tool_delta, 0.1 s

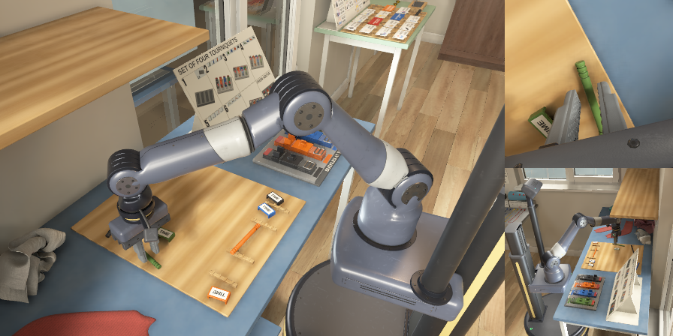R -224 660 527, 0 100 0, -67 0 -74, 22. Base. Camera 698, 0 63 78, 100 0 0

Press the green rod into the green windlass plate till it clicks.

R500499513500500500500 B500500500
